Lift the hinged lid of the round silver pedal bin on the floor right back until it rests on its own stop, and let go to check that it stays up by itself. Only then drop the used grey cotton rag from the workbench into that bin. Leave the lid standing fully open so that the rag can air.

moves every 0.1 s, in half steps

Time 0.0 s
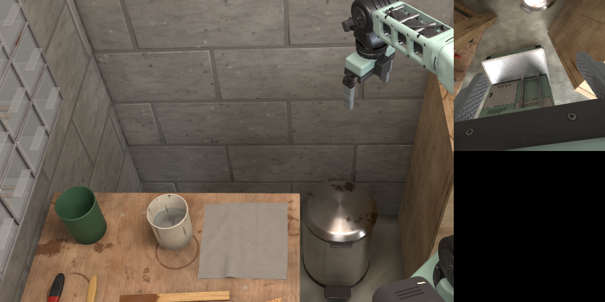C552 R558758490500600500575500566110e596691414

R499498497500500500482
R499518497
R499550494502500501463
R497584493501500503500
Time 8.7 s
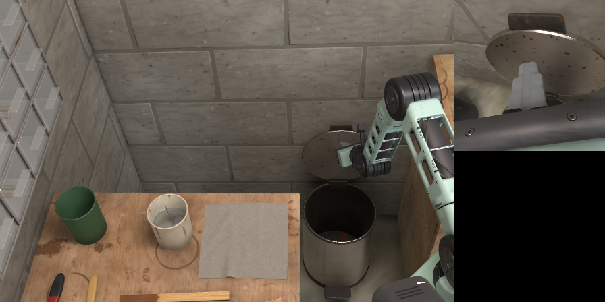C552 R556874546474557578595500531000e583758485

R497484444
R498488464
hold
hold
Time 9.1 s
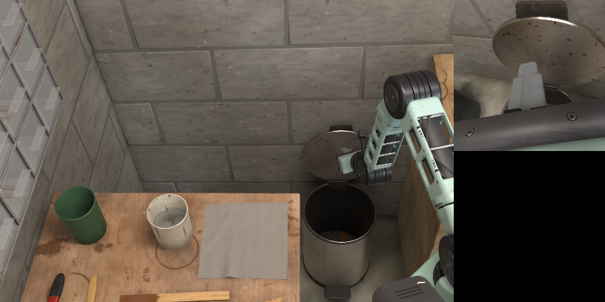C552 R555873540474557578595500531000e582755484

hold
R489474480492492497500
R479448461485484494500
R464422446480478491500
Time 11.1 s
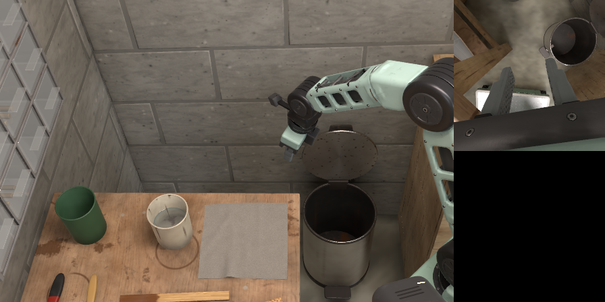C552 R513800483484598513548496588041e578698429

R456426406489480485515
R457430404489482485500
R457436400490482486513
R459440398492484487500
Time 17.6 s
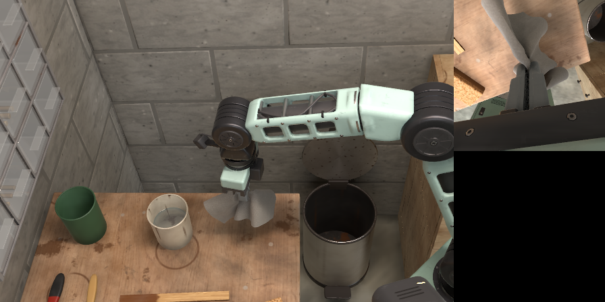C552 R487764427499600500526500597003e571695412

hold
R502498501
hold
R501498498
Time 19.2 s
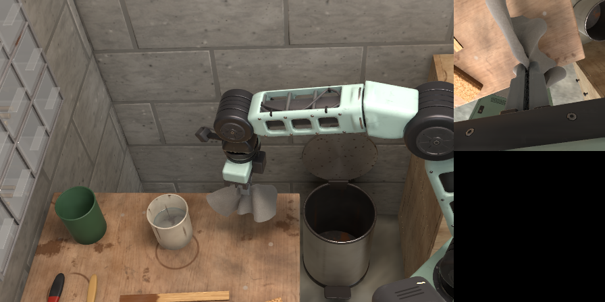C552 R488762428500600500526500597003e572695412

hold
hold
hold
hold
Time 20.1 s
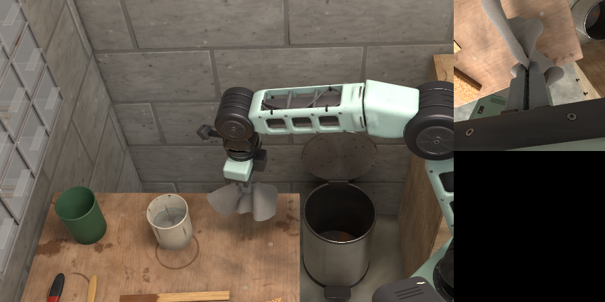C552 R489762431500600500528500596003e572695412

R532492590500522500500
R536492603502526501500
R542500612502528501500
R542508612502530501500
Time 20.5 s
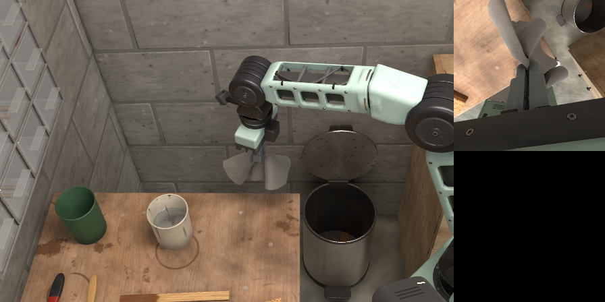C552 R497761451499600500544500590003e574695416

R543522610502532501500
R544536606502534501500
R543554596502532501500
R544568587502532501500
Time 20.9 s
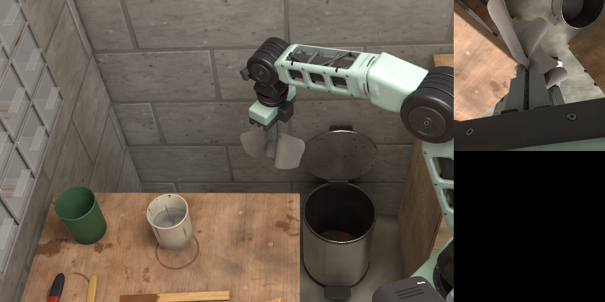C552 R505769471499600501562500578003e575697422

R544580577502528501500
R544586567500526500500
R542592558501522498500
R541596553501520498500
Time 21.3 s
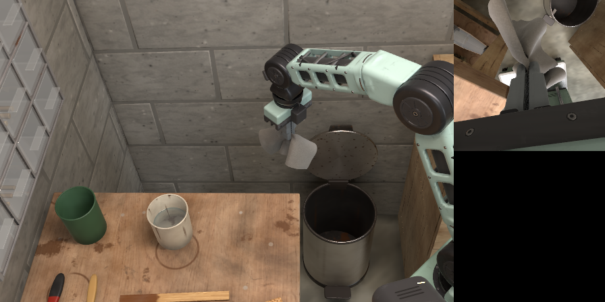C552 R513787484499600501575500566003e574699429

R542600548501516498500
R541602546500516500500
R541604543500514500500
R540604540500514500500
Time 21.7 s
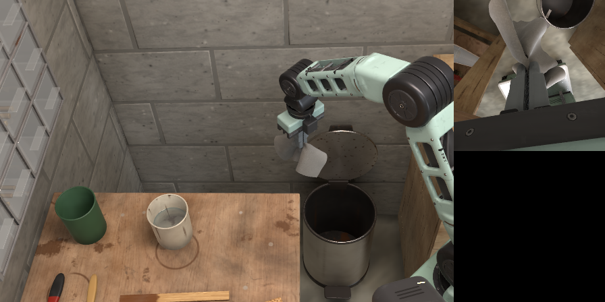C552 R521807493500600501581500558003e571704437

R541606538501512498500
R541604538503512499500
R540606537502510501500
R538604536500510500500
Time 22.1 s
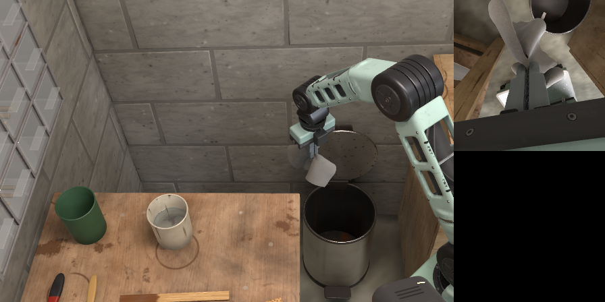C552 R529828501500600501585499552003e568712447

R539608535500508500500
R538608533500508500500
R538608533500508500500
R536606532500508500500
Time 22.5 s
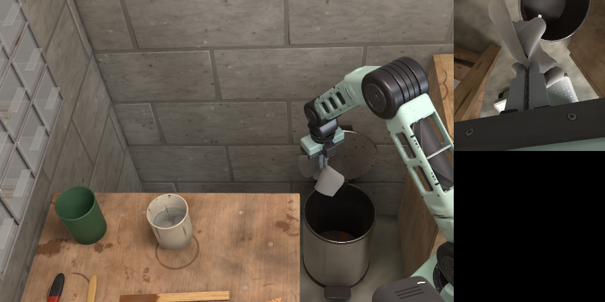C552 R536850508501600500588499547003e565724460

R536608532503508499500
R537610531503508499500
R534608528502506501500
R534608528500506500500
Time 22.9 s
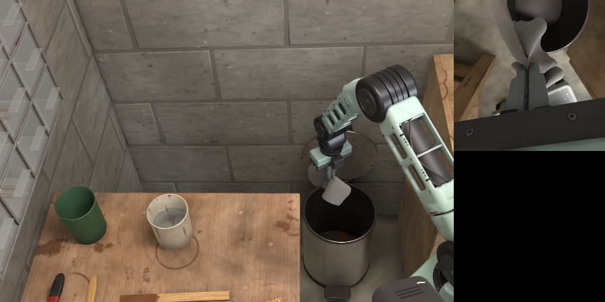C552 R543871514501600500590499543003e565739471

R531610529500506500500
R531612526500506500500
R529614525502506501500
R527614524
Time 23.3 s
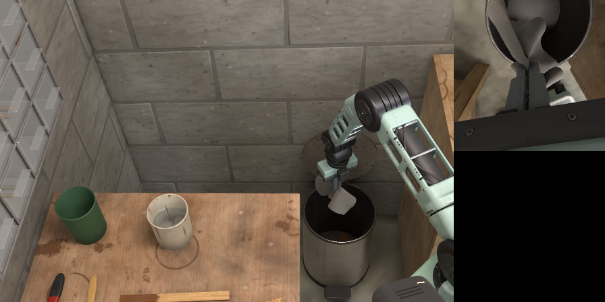C552 R549894519501600500592499540003e566758480

R524614522502504501500
R522612518502504501500
R518608513500506500500
R512600511
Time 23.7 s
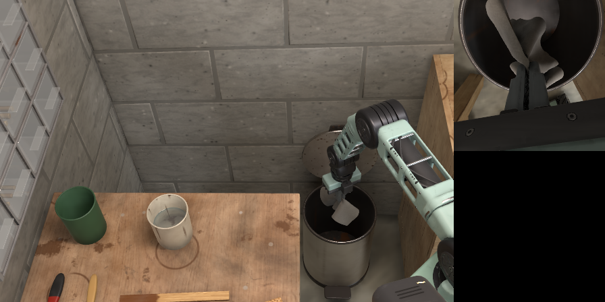C552 R553916523501600500593499537003e568779485

R505582506502504501500
R503564502
R503536499
R500512500
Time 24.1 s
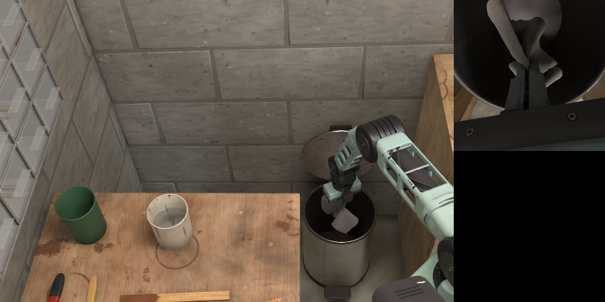C552 R554927523500600500593500536003e569793485

hold
hold
hold
hold
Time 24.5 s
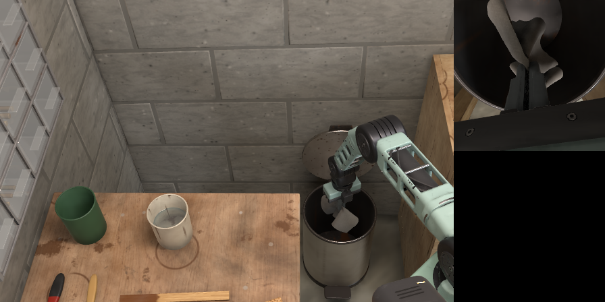C552 R554927524500600500593500536003e569794485

hold
R500496500
hold
hold
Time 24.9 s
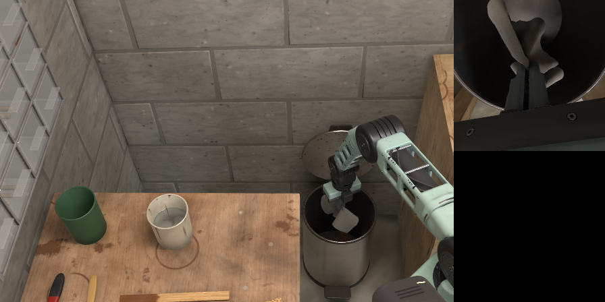C552 R554927524500600500593500536003e569793485

R500498500500500500540
R500498500500500500540
R501498498500500500540
R501496498500500500540
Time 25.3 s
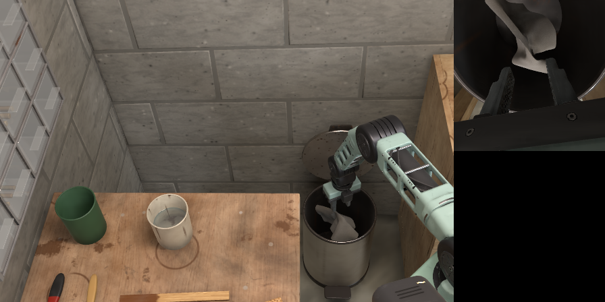C552 R554927524500600500593500536051e569794485

R501496498500500500525
hold
hold
hold
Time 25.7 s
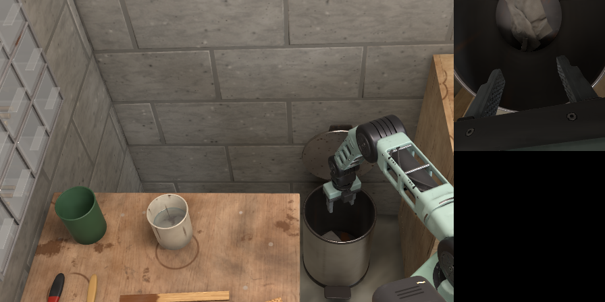C552 R554927524500600500593500536066e569794485

R498486499
R499460497
R498428492
R500404483
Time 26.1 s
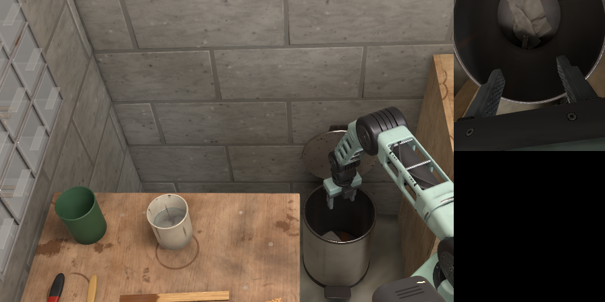C552 R554918523500600500593500536066e569787485

R498392474
R499388463
R497394452
R496400446
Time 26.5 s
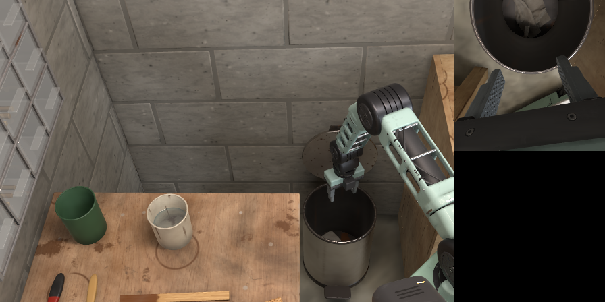C552 R553897516500600501593500536066e568764482

R497412444
R499426448
R498446457
R499470477
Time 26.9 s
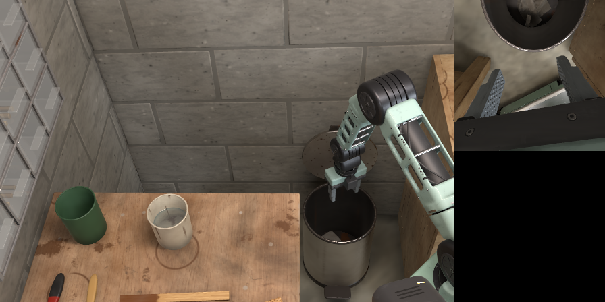C552 R553885507500600501593500536066e566748476

hold
R501498498
hold
hold
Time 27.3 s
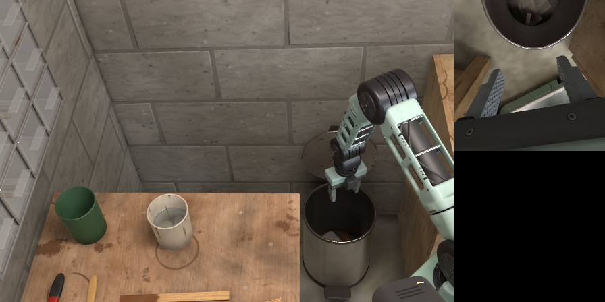C552 R553884506500600500593500536066e566747476

hold
hold
hold
hold
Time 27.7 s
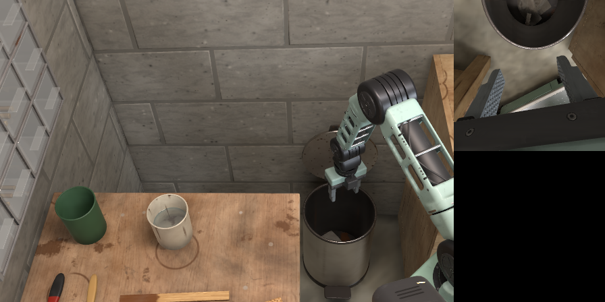C552 R553884506500600500593500536066e566747476

done
